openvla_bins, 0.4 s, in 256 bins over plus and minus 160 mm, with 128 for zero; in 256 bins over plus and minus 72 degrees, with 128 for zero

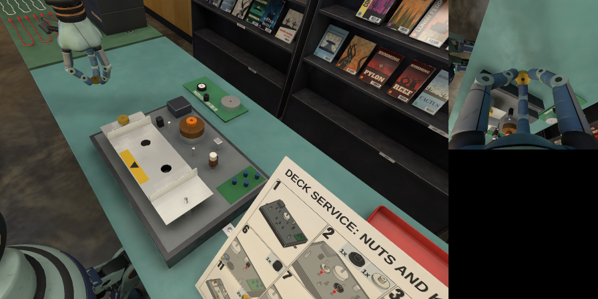R -345 -193 639, -6 67 74, 71 -50 51, 19, tips 0 -18 146, 15 9 146, -15 9 146. Base. Camera 1295, 6 -66 -75

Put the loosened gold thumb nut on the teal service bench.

121 160 170 128 126 126 7 128 128 128 128 128 128 128 128 128 128 128 128
